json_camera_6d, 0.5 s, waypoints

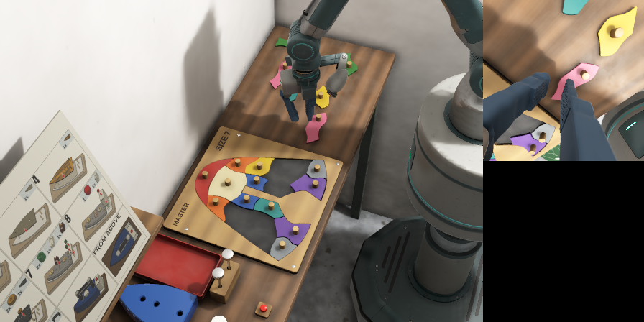R 166 -120 1728, 10 62 78, 98 -17 2, 22. Camera 1336, -5 -63 -78
{"arm": {"position": [0.166, -0.120, 1.728], "rotation": [-0.146, -0.769, 0.622, 0.985, -0.173, 0.016], "gripper": 0.022}}

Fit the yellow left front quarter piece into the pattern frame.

{"arm": {"position": [0.219, -0.200, 1.796], "rotation": [0.317, -0.750, 0.580, 0.943, 0.187, -0.274], "gripper": 0.022}}
